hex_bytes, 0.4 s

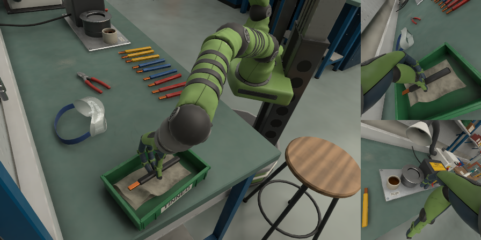R -167 383 1299, 0 100 0, -98 0 21, 118, tips 15 -28 141, 23 110 144, 6 110 144. L -17 547 385, 0 99 -13, 69 -10 -72, 14, tips 15 -28 147, 23 -57 143, 6 -57 143. Camera 599, 6 68 73, 100 -9 0

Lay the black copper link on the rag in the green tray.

80080080080080080000080080080080080080080080080080E7F38DF800800800FEB800800800800800800800800800
